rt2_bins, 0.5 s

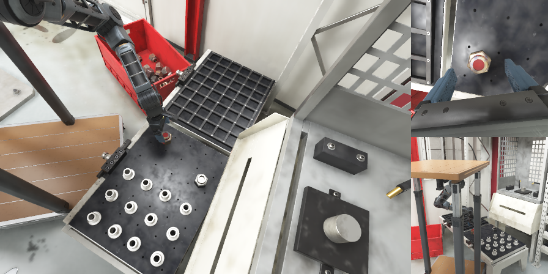R 618 -58 431, 20 -7 -98, -33 -94 0, 94. Camera 600 -592 1342, 20 45 -87, 97 -21 11

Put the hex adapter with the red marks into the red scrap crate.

0 123 135 120 129 129 130 0
